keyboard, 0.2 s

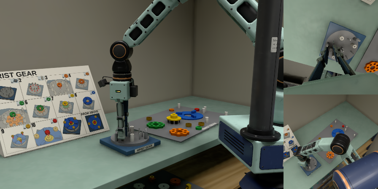R -65 323 964, 0 100 0, 22 0 98, 20. Base. Camera 386, 0 19 98, 100 0 0

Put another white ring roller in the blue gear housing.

> r6
